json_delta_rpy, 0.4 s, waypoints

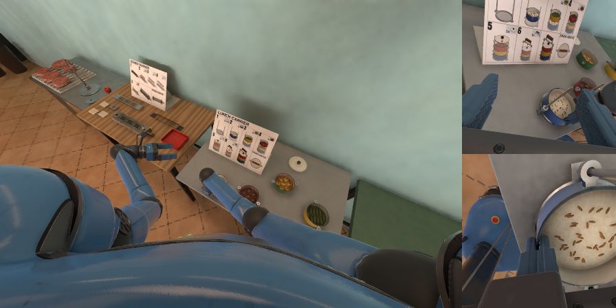R 396 165 866, 1 0 -100, 91 -41 1, 4. L 508 378 1087, 44 -79 -43, -75 -58 31, 94. Base. Camera 100 10 1758, 54 7 -84, 14 -99 0

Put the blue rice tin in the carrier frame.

{"right": {"position": {"x": 0.1, "y": 0.1, "z": -0.3}, "grip": 0.30}, "left": {"position": {"x": -0.1, "y": -0.2, "z": 0.1}}}
